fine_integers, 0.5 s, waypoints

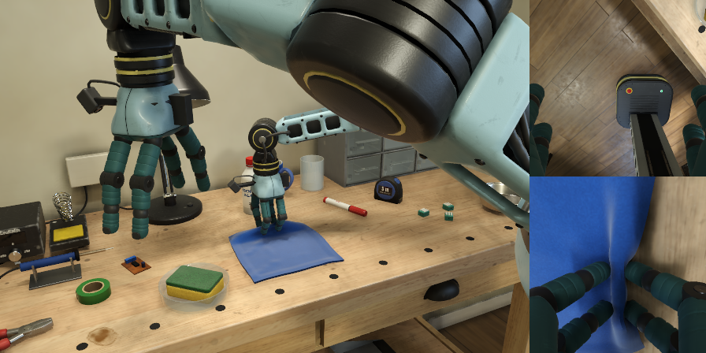R 605 -297 28, -3 2 -100, 68 -73 -4, 10, tips 19 -13 130, 19 13 129, -19 11 129, -19 -12 129. L 528 210 315, 0 0 -100, 0 -100 0, 112, tips 19 66 131, 19 -66 131, -19 -66 131, -19 66 131. Camera 225 620 524, 36 -86 -35, -93 -38 -3
60484,-29689,2790,-28944,-11379,244,986,1855,-1312,13040,1857,1294,12927,-1857,1109,12942,-1857,-1161,12949,52793,21017,31489,-31404,2,44,11170,1857,6609,13105,1857,-6610,13103,-1857,-6610,13103,-1857,6612,13102

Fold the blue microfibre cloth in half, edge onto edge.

55882,-25188,8155,-30328,-12065,-853,0,1855,-1012,12940,1857,856,12875,-1857,809,12842,-1857,-871,12839,52713,21003,31536,-31405,1,10,11170,1857,6609,13105,1857,-6610,13103,-1857,-6610,13103,-1857,6612,13102
